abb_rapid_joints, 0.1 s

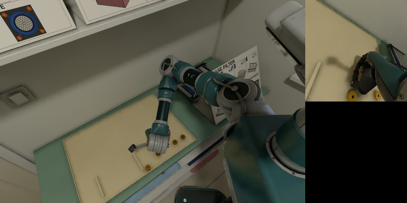R joints 59 59 -107 126 -148 101 -25, 335 -264 874, -1 0 -100, 28 -96 0, 5, tips 17 32 107, 18 59 108, 7 45 65, -10 42 57, -22 41 53. Torso joints 811. Base. Camera 259 112 1649, 8 -65 -76, -100 -4 -7
MoveAbsJ [58.9,58.9,-107.4,126.3,-148.0,100.7,-25.4], vmax, fine, tool0;
g_MoveTo 4.9;
Set_thumb [17.5,32.2,106.8];
Set_index [18.5,59.5,107.8];
Set_middle [6.7,44.8,64.5];
Set_ring [-10.3,41.7,57.4];
Set_little [-21.5,40.7,52.5];
Set_torso [810.7];
Set_base [0.0,0.0,0.0];

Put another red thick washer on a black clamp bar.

MoveAbsJ [60.5,62.3,-106.2,129.6,-146.5,101.9,-25.9], vmax, fine, tool0;
g_MoveTo 0.0;
Set_thumb [17.6,35.8,105.2];
Set_index [18.6,56.6,105.7];
Set_middle [6.8,44.9,64.6];
Set_ring [-10.5,41.9,57.0];
Set_little [-21.0,40.7,52.6];
